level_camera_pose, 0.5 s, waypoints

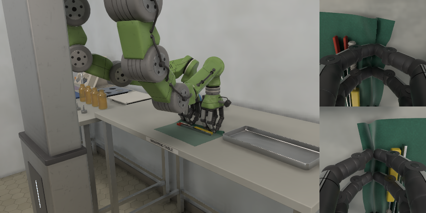R 205 425 1151, 0 100 1, -78 1 -62, 0, tips 18 -6 148, 18 8 148, -18 7 148, -18 -7 148. L 120 427 1258, 1 100 0, 79 0 62, 0, tips 19 5 144, 18 -2 143, -18 -5 144, -18 5 144. Base. Camera 1321, -1 27 96, 100 4 0
R551606538500600501422501438000t500500500i500500500m500500500r500500500 L530607564501600500579500562000t500500500i500500500m500500500r500500500 B500500500

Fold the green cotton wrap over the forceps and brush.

R551605538500600500422500438000t500520490i500472485m500473485r500527485 L529605564500600500579500562000t500489495i500515492m500517491r500483491
